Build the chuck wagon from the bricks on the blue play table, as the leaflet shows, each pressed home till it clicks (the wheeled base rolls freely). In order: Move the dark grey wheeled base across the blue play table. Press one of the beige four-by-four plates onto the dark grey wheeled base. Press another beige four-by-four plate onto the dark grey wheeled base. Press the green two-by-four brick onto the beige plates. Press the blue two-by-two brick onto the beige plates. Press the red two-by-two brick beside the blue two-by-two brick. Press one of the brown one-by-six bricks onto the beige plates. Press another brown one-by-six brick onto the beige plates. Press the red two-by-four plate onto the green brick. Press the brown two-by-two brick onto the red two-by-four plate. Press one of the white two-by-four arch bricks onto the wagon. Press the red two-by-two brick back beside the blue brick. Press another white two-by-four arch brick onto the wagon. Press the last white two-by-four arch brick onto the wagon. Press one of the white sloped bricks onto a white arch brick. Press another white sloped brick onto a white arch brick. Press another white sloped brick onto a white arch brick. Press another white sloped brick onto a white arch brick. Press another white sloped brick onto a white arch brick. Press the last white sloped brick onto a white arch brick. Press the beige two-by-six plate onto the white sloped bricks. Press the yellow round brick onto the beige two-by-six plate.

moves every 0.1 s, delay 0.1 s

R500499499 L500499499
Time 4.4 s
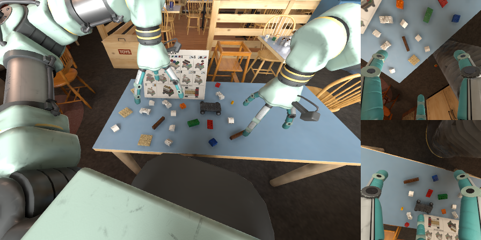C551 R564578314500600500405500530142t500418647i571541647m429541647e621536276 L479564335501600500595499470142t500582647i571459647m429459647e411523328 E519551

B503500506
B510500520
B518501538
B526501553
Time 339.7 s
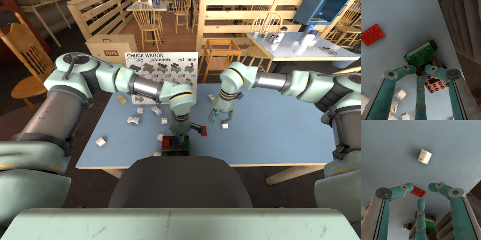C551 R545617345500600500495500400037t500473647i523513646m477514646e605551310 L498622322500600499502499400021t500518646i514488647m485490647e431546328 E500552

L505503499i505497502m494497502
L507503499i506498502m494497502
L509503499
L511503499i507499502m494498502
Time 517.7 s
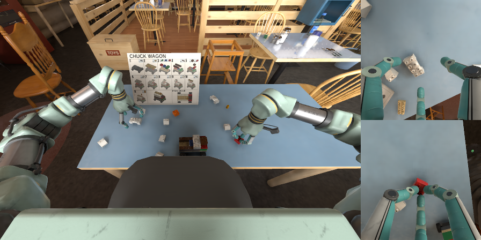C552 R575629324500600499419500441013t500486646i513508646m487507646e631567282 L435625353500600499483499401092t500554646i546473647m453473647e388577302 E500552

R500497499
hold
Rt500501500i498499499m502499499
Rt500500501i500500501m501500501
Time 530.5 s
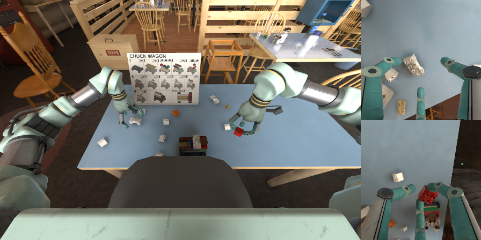C552 R565608325500600498446498416031t500479645i522511646m478510646e626556291 L435625353500600499483499401092t500554646i546473647m453473647e388577302 E500552

R436498496499484500500
R436498495499484500500
R437499494499484500500
R437500494499484501500
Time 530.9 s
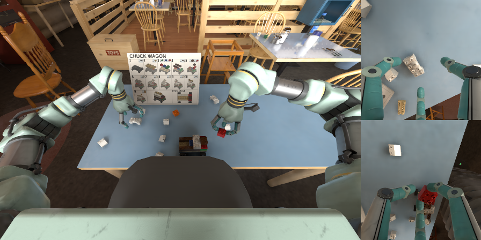C552 R545608324500600497462497408031t500479645i522511646m478510646e612557306 L435625353500600499483499401092t500554646i546473647m453473647e389577302 E500552

R438500494499484501500
R438499494499484501500
R438499494499484500500
R439500494499484500500
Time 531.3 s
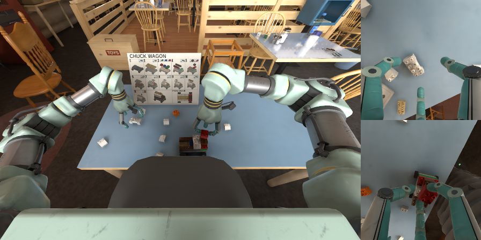C552 R526608322500600495478496402031t500479645i522511646m478510646e595558317 L435625353500600499483499401092t500554646i546473647m453473647e389577302 E500552

R441504494499485500500
R453515494500486501500
R466527495500488501500
R482531496
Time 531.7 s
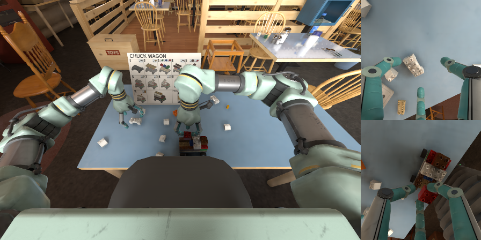C552 R507609321502600494495494400031t500479645i522511646m478510646e577557324 L435625353500600499483499401092t500554646i546473647m453473647e389577302 E500552

R493528498
R498519498
hold
R501503499500500500500
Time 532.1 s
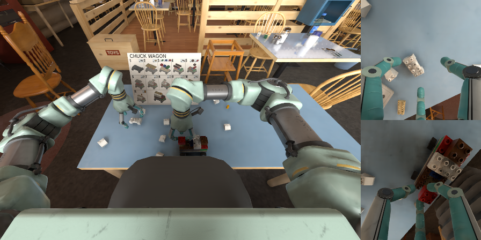C552 R503619320501600494501494400031t500479645i522511646m478510646e572563324 L435625353500600499483499401092t500554646i546473647m453473647e389577302 E500552

R501500499
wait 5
R502499499
hold
hold
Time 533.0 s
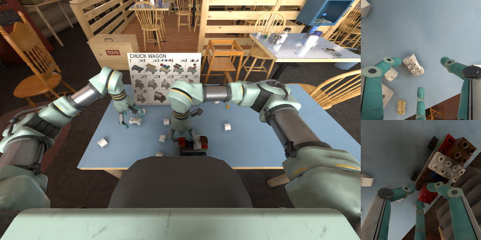C552 R503620320501600494501494400031t500479645i522511646m478510646e572564324 L435625353500600499483499401092t500554646i546473647m453473647e389577302 E500552

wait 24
R502499498
R504500498
R505500498
R504500499500499500500
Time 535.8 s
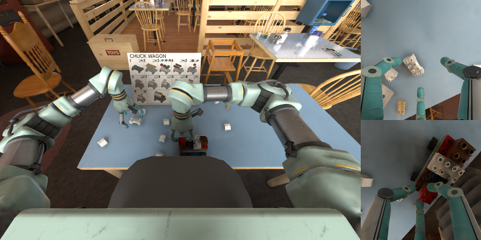C552 R503620320501600494501494400031t500479645i522511646m478510646e573564324 L435625353500600499483499401092t500554646i546473647m453473647e389577302 E500552

R503500499
hold
hold
hold
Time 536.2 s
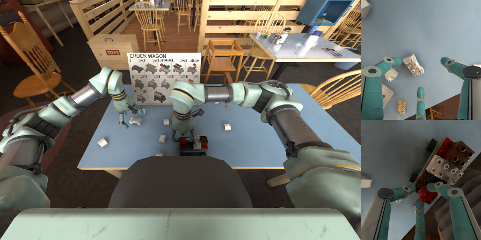C552 R504620320502600494502494400031t500479645i522511646m478510646e573564323 L435625353500600499483499401092t500554646i546473647m453473647e389577302 E500552

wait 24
R501500499
hold
R501501499
hold
R501501500
hold
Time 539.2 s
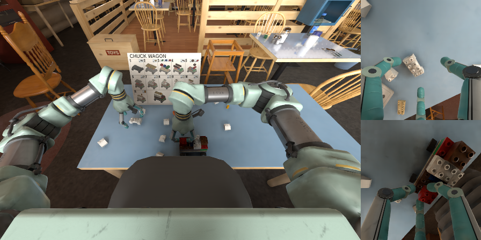C552 R504621320502600494502494400031t500479645i522511646m478510646e574564323 L435625353500600499483499401092t500554646i546473647m453473647e389577302 E500552

R501501499
R501501498
R501502498
R501503498
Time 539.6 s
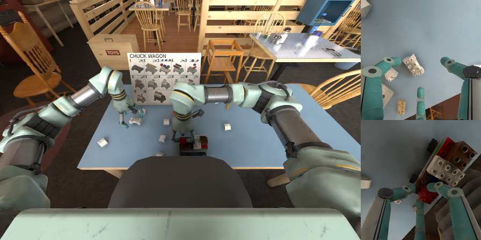C552 R504621320502600494502494400031t500479645i522511646m478510646e574565323 L435625353500600499483499401092t500554646i546473647m453473647e389577302 E500552

R501503499
R501503499
R501503499
R501503499
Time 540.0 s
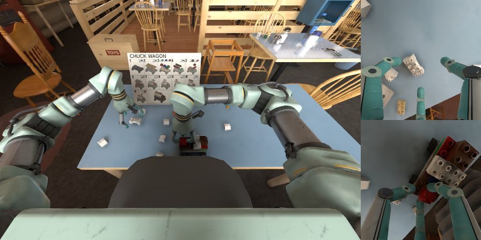C552 R504623320502600494502494400030t500479645i522511646m478510646e574566323 L435625353500600499483499401092t500554646i546473647m453473647e389577302 E500552

R501503499
hold
hold
hold
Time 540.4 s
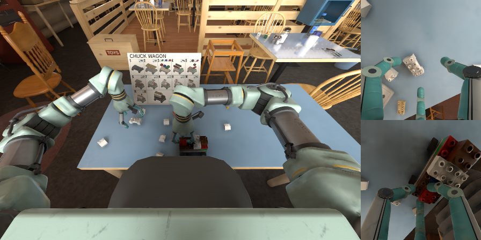C552 R504624320502600494502494400030t500479645i522511646m478510646e574566323 L435625353500600499483499401092t500554646i546473647m453473647e389577302 E500552

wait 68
R500499499500501500500
R499499499
R499500499
hold
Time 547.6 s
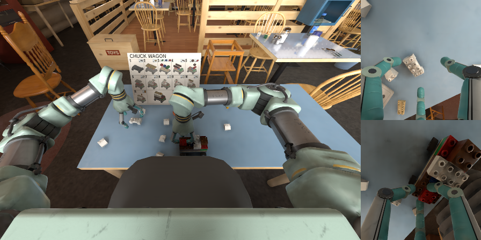C552 R504624320502600494502494400030t500479645i522511646m478510646e574567323 L435625353500600499483499401092t500554646i546473647m453473647e389577302 E500552

hold
hold
hold
hold
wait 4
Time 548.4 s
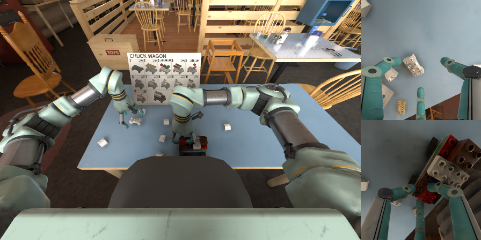C552 R504624320502600494501494400030t500479645i522511646m478510646e573567323 L435625353500600499483499401092t500554646i546473647m453473647e389577302 E500552

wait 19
R501500499
hold
R501501499
hold
hold
R501500499
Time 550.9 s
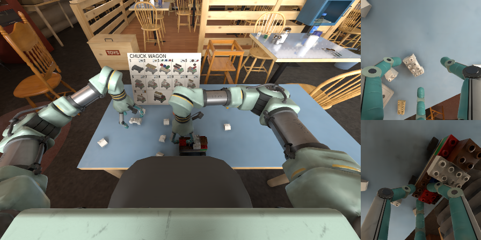C552 R504625320502600494502494400031t500479645i522511646m478510646e573567323 L435625353500600499483499401092t500554646i546473647m453473647e389577302 E500552

R501500499
hold
R501500499
hold
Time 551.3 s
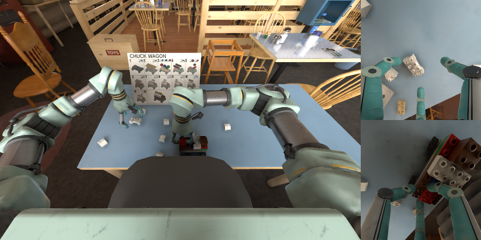C552 R504625320502600494501494400031t500479645i522511646m478510646e573567323 L435625353500600499483499401092t500554646i546473647m453473647e389577302 E500552

hold
hold
hold
hold
